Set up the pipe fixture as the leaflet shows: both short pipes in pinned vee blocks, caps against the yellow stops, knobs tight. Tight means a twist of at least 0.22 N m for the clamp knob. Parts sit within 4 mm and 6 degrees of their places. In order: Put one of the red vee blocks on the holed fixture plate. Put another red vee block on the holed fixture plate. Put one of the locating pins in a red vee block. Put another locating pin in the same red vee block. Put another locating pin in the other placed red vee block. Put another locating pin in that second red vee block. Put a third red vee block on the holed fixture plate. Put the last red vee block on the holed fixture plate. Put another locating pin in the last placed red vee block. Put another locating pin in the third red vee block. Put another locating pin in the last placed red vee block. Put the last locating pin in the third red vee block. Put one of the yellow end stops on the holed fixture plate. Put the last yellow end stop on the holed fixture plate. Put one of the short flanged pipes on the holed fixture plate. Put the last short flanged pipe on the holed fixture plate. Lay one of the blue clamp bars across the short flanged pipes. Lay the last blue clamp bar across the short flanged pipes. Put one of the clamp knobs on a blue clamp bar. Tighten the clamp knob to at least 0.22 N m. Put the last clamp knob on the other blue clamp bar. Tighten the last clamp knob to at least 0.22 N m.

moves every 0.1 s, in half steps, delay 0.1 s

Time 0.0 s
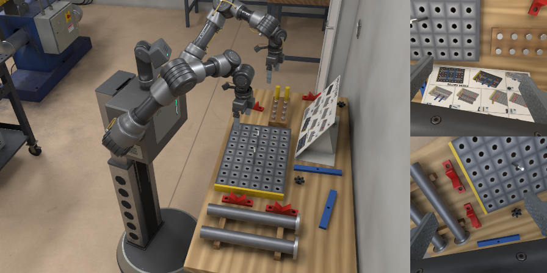C540 R525755578500600500544500590110e467678544 L570761674500600500543500590110e514682705

hold
R500494500 L500494500
R500480500e500482500 L500480500e500482500
R498462500e500464500 L500462500e500462500
R498448500e498450500 L498446498e498448498
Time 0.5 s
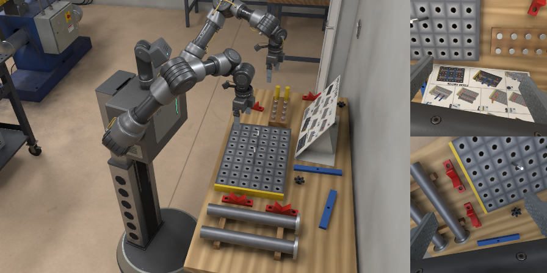C540 R526751578500600500543500590110e467675545 L570757674500600500543500590110e514679705

R498444500e496448504 L498442498e498448496
R500446500e496450504 L498446500e498450498
R500456500e502454498 L500456500e502456502
R500474500e505466493 L500474500e505466506
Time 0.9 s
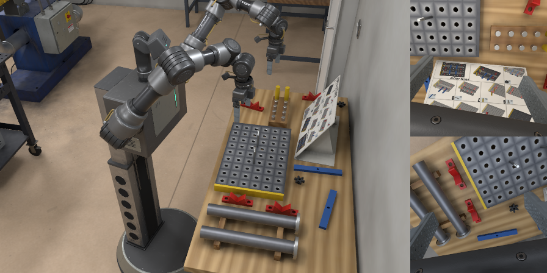C540 R525741578500600500543500590110e467666545 L569747674500600500543500590110e514669705

hold
hold
hold
hold
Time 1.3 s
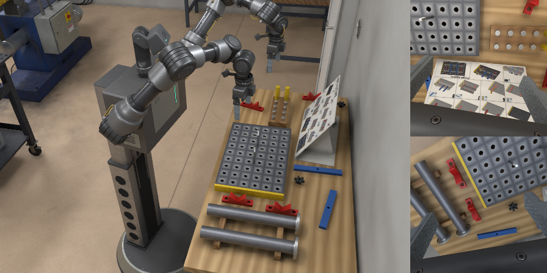C540 R525740578500600500543500590110e468663544 L570746674500600500543500590110e514667705

hold
hold
L500498502
L501498506
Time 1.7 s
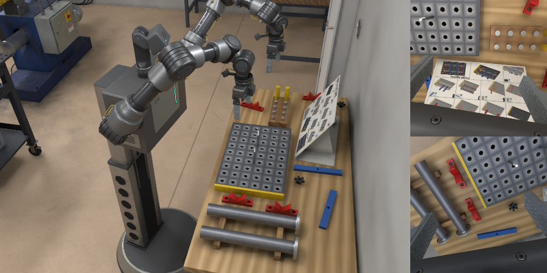C540 R525740578500600500543500590110e467663544 L570746674500600500543500590110e514667705

L499498512498498498500
L498496520498496496500
L497494530496494496500
L495496537496494496500e478502528
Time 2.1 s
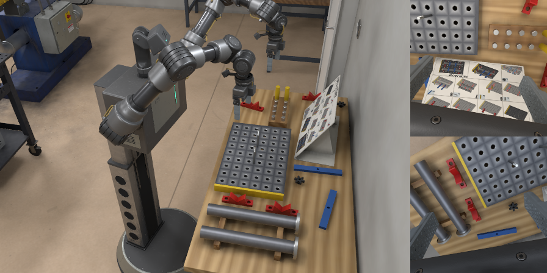C540 R525740578500600500543500590110e468663544 L569745678502600499541501591110e512668709

L494496543494492497500e473502535
L492498547494492497500e470506541
L489500551491490495500e466512547
L487504555491490495500
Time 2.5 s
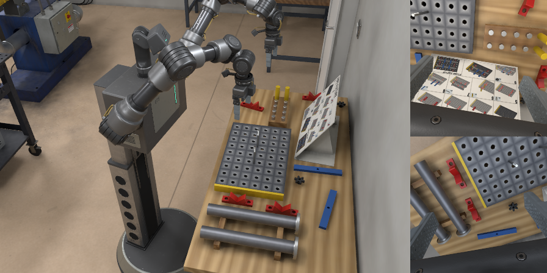C540 R525740578500600500543500590110e468663544 L568745686504600494537504593110e507669717

R500498500 L485506558489490495500
L483512560488490495500e461528560
L481520558486490495500e457532560
L479526554486490495500
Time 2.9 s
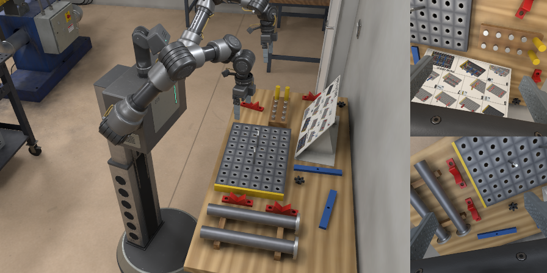C540 R525740578500600500543500590110e468663545 L566746696508599487531510595110e501673725

L478534546484492497500
L480540540482494498500e465556559
L481548532482496498500
L482554520480498498500
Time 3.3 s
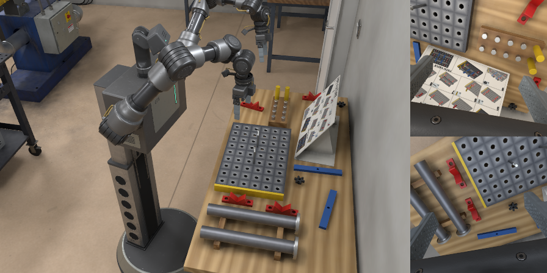C540 R525740578500600500543500590110e467664545 L561754706512596475527521594110e492685740

L480560506480500498500
L483564493478504498500
L488564479478506498500e494586541
L493564465478510500500e507590533
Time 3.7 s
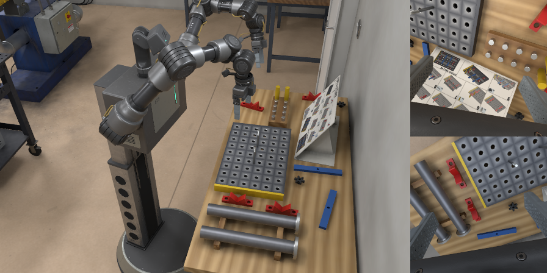C540 R525740578500600500543500590110e467663545 L558765706512592463528533590110e488696747

L495564448478514498500e516592525
L498560434478516498500e524590516
L501554422480520496500e533586507
L504546411482522496500e542580500
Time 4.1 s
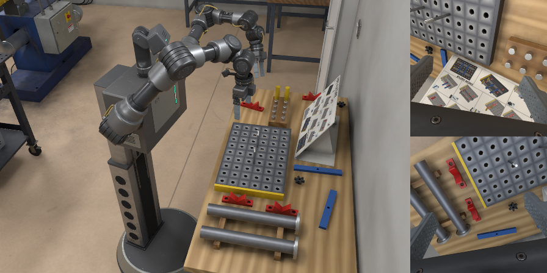C540 R525740578500600500543500590110e468663545 L558778694509584447538547580110e492718753

L503538403483526493500e551570487
L503528397485528493500e559566483
L502518393487528491500e560552474
L500510392491530491500
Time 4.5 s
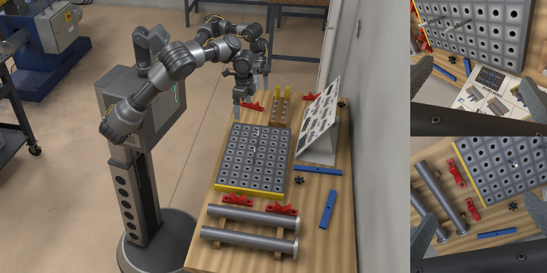C540 R525740578500600500543500590110e468663545 L558784677503579438551552568110e500728751

L496504396495530490500
Re500500502 L491500402497528492500e567514460
L486498413501526494500e560502458
L481496423508524497500e562486456
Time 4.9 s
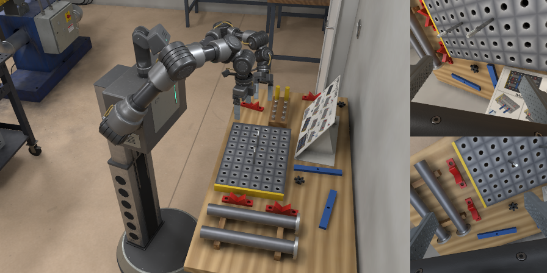C540 R526740578500600500543500590110e467663545 L557785656494577436567550554110e515734743

L476498436514520501500e560474452
L476498454518512502500e548466457
L477498470522508504500e544464458
L477498486524506504500e537458461
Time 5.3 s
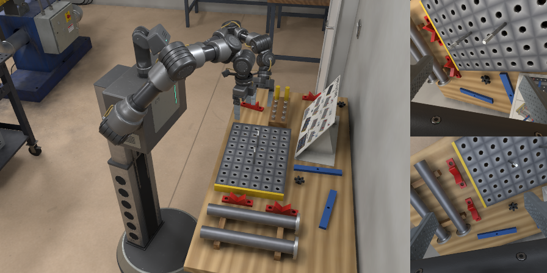C540 R526740578500600500543500590110e467663545 L554785647488582445572546552110e524730736

L480496496526502504500e531450463
L484494505528500501500e525444464
L491490513530498499500e521444466
L494488521530496497500e513440471
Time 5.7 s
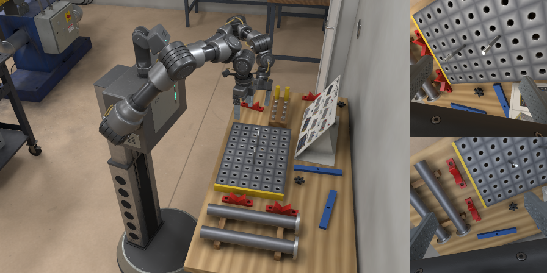C540 R525740578500600500543500590110e468663545 L550784646486591460572537559110e530721729

L496488526528494495500e507442471
L499486530526492494500e502446476
L501484532526492494500e500446478
L503482534524492494500e496446478
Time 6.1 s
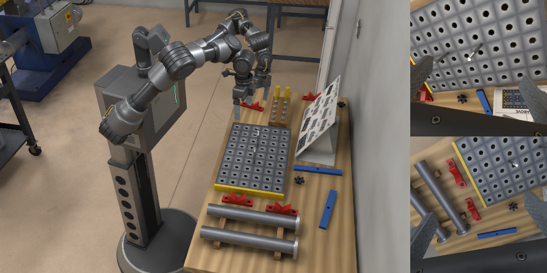C540 R525740578500600500543500590110e468663545 L550781652491597479570522568110e531708723

L503480534522492494500e492448483
L503480532519490492500e490454483
L503482530517490492500e491460487
L503484528516492495500e491466489
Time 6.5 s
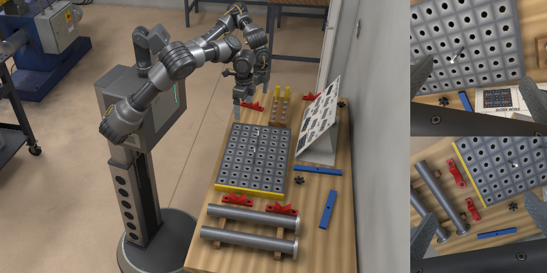C540 R525740578500600500543500590110e468663545 L550778658496599490567511574110e530701721

L504484526514494495500e491470491
L504486520512494495500e491474493
L501490516508494495500e493482495
L501492510506496497500e496488496
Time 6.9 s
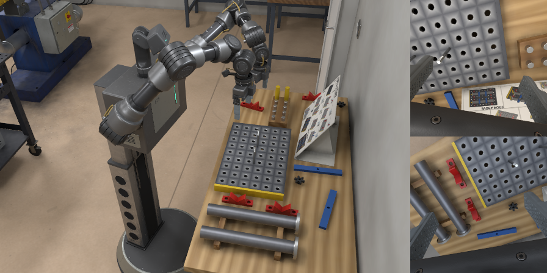C540 R525740578500600500543500590110e467663545 L551775663500600499563501578110e528694719

L501496506e498494498
L500498502
hold
hold
R484508477500508500500e487490473
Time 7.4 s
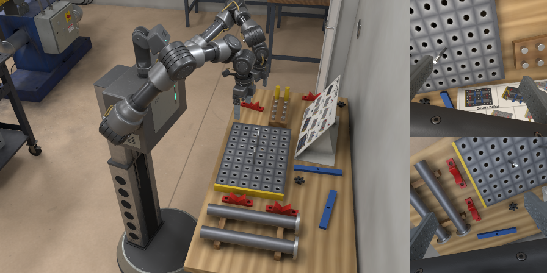C540 R525740578500600500543500590110e467663545 L551774664500600500562500578110e528693719

R466514453500516500500e477486444
R447522425500526500500e470486410
R436526411500530500500
R431528404500532500500
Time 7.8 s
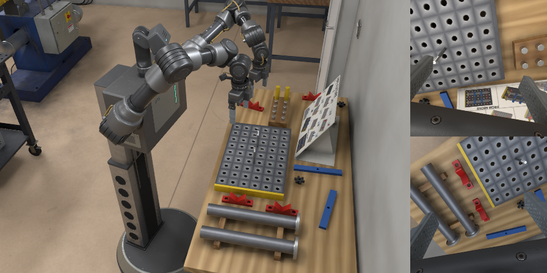C540 R520742571500600500551500586110e464662536 L551774664500600500562500578110e528693719

R431530404500532500500
R431530406500532500500
R431530408500532502500 L500500502
R431528406500534502500
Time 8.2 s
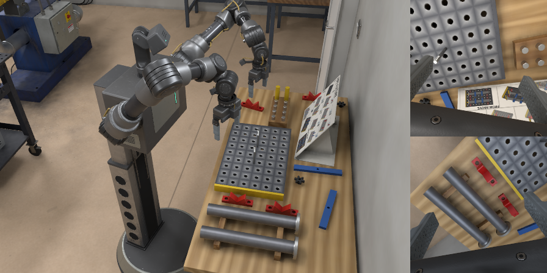C540 R506749551501600500570500571110e454663510 L551774664500600500562500578110e528693719

R431530404500534500500
R431530404500534500500
R431530406500532500500
R431528406500532502500
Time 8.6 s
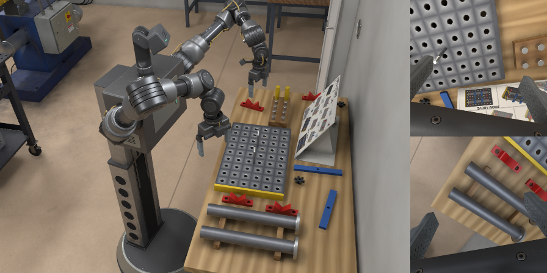C540 R493755533501600500584499554110e442667492 L551774664500600500562500578110e528693719

R431528406498532502500
R431530406498534502500
R433530408498534500500
R431530406500534500500e414542440
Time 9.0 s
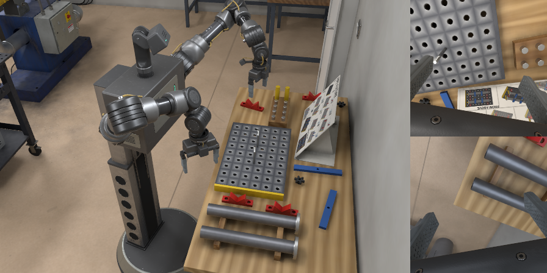C540 R480760514500600500594500534110e428675478 L551774664500600500562500578110e528693719

R431528406500532500500e411542446
R431530406500532500500e411546454
R436528411498530500500e418550457
R447524427498526502500e433546466
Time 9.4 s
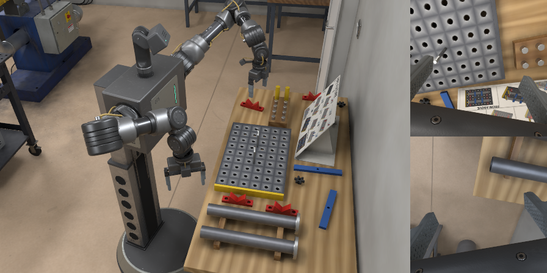C540 R468765499500600501599499515110e414681470 L551774664500600500562500578110e528693719

R461516445498520502500e452534478
R479510468
hold
hold
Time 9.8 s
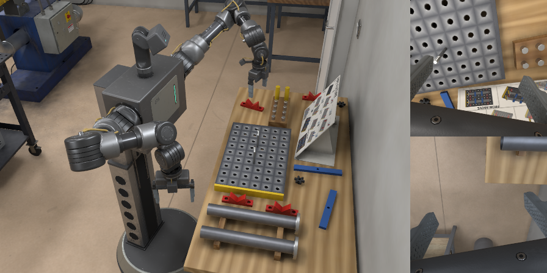C540 R460769487500600500600500501110e404689465 L551774663500600500562500578110e528693719

R500498502
R500498500500500500500
B502500495
B507500481
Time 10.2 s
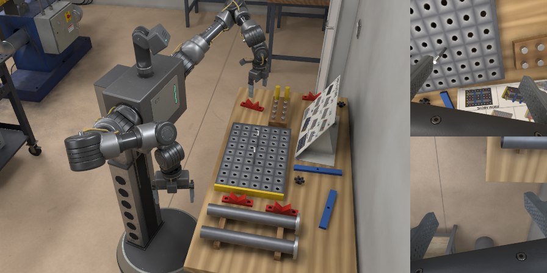C540 R460769487500600500600500501110e403689465 L551774664500600500562500578110e528693718

R500502498 B514500462
R502504496 L503502494 B519499449
R501504494 B520499446
L502500491 B516499456
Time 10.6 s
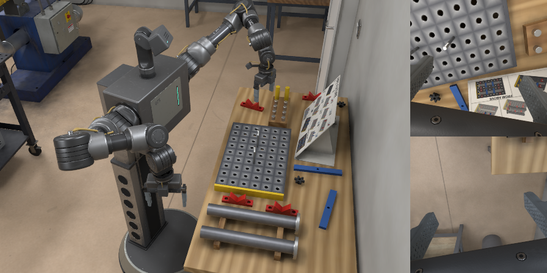C540 R450769480500600500599500490110e390689464 L561774645500600500571500571110e547693700

B510500473
R496496507 L494496510
R499494511
hold
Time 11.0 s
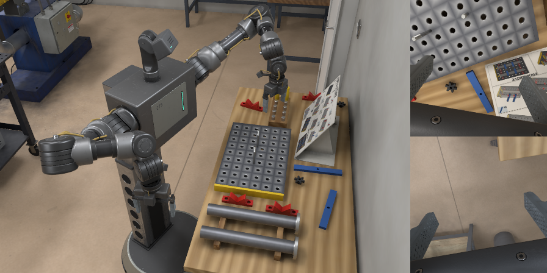C540 R444770475500600501599500483110e385689464 L566774632500600501576500566110e553693692

hold
hold
hold
hold
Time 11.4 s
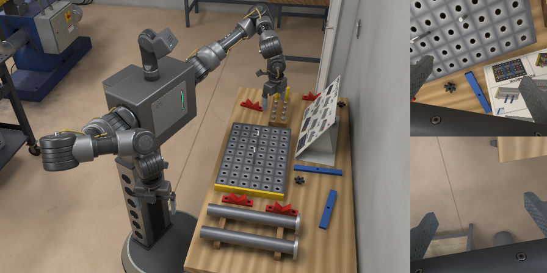C540 R445769476500600500599500483110e386689464 L566774634500600500575500566110e553693692

hold
hold
hold
hold
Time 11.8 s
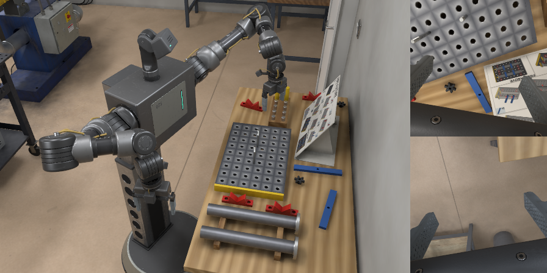C540 R445769477500600500599500483110e386689464 L566774634500600500575500566110e553693693

L502524516500498500500
L506550536500494500500
L510580557500492500500
L513594569500490500500
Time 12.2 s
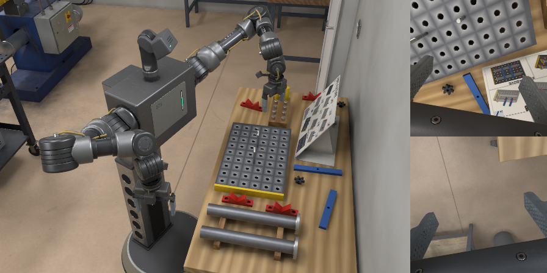C540 R444769476500600500599500483110e385689464 L567780638500600500574500567110e553700697

L512602573500490500500e493578558
L510602572500490500500e487586560
L507598571499490498500e481594559
L504598576499490498460e471600562
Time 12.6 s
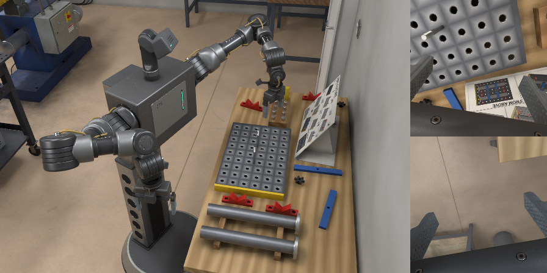C540 R445769476500600500599500483110e386689464 L569799652499600500570501572110e551717708

L501592585499490498460e459598563
L497584592500490500460e448586566
L489568603500490500460
L483552611502490499471e419564574
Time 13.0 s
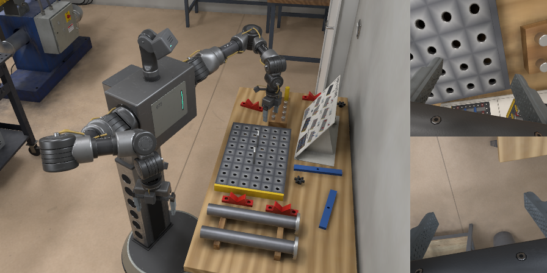C540 R445769476500600500599500483110e385689464 L569815665499600500565501576080e545730718

L476536617501490498500e408546573
L473526621501488498500e406522565
L470522623502488499500e404502560
L469522621500490500500e414486549
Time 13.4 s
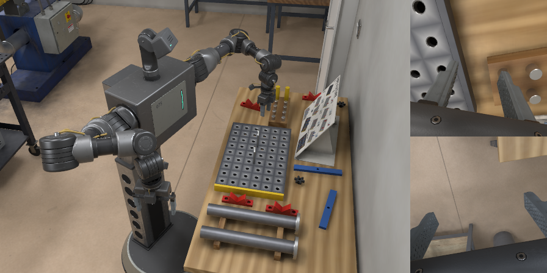C540 R445769476500600500599500483110e386689464 L565823687500600500560500580051e528740732

L469524619500490500500e418470541
L469524619502490499500e428458532
L468522617502490499500
L469522612502490499500
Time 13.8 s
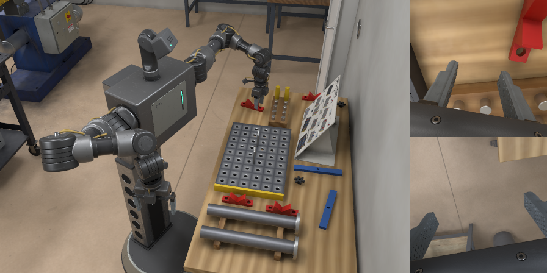C540 R445769476500600500599500483110e386688464 L559828710499600500554501584051e512735740

L472520595499492498500
L479516572499494498500
L488510541
hold
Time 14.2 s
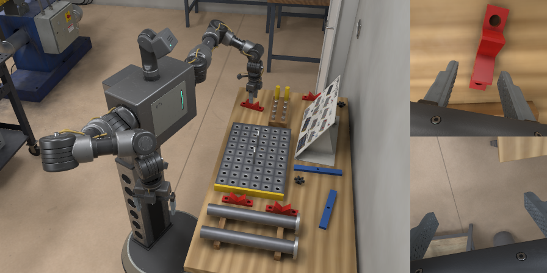C540 R445769476500600500599500483110e386688464 L554832729500600500550500587051e502732743

hold
hold
hold
L500522500
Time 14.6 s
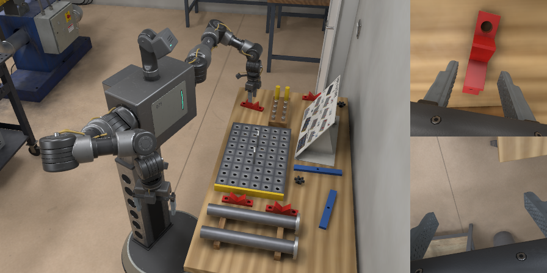C540 R445769476500600500599500483110e386688464 L553832731500600500549500587051e502732743

L500542500
L502558499
L504556499
L502546499e519522495
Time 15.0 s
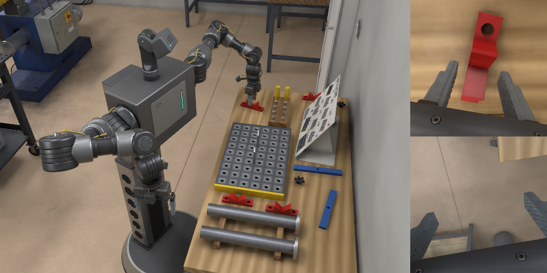C540 R445769476500600500599500483110e386688464 L553839731500600500549500587051e504734742

L500534500
hold
L500506500
hold
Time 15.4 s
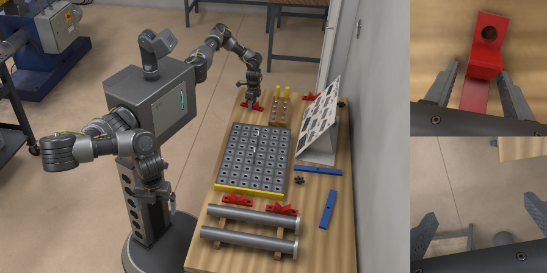C540 R445769476500600500599500483110e386689464 L553846731500600500549500587051e507737741

L499500498500500500460
L500500500500498500460
L500500500500498500460
hold
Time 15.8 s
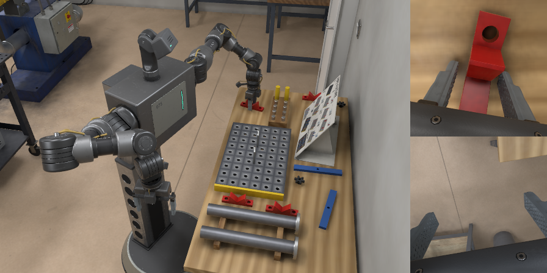C540 R445769476500600500599500483110e386689464 L553846731500600500549500587045e507737741

L500500500500500500463
hold
L500496500
L500482500
L499464498
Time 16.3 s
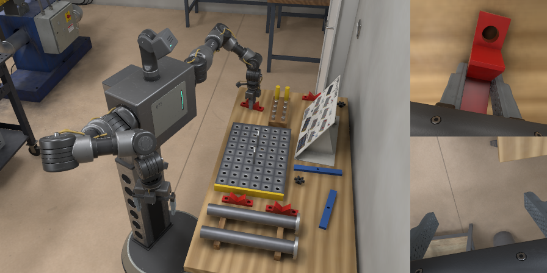C540 R445769476500600500599500483110e386689464 L554846731500600500548500587030e507737741

L498456499
L498458501
L498474501
hold
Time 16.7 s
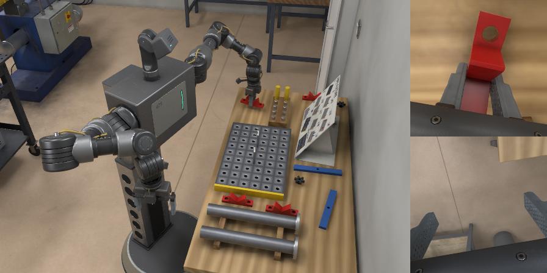C540 R445769476500600500599500483110e386689464 L553838731500600500548500587030e504734743

L502498499
hold
hold
L503488472500498500500
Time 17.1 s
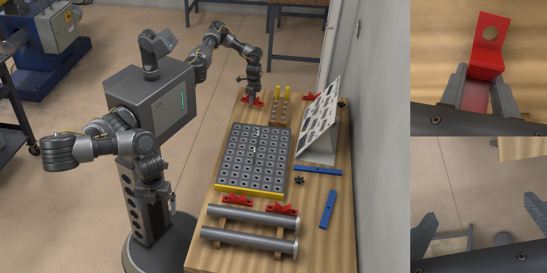C540 R445769476500600500599500483110e386689464 L554838731500600500548500587030e504734743

L509476442500496500500
L516466408500492500500
L518462393501490502500
L519462383501488502500e554510479
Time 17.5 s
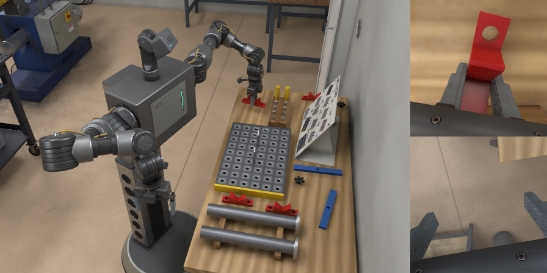C540 R445769476500600500599500483110e386689464 L556833719500600500545500589030e509734741

Re500500500 L519466381500488500500e565504474
L525474379500488500500e580500465
L526484378498490501500
L532494377498490501500
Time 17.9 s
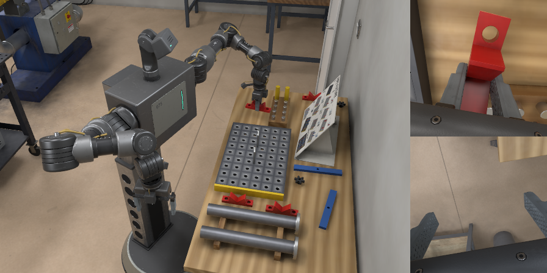C540 R445769476500600500599500483110e386689464 L560827696500600501538499593030e523734735

L537500378500488500500
L539504377500488500500
L539508379500488500500
L538512384498490501500
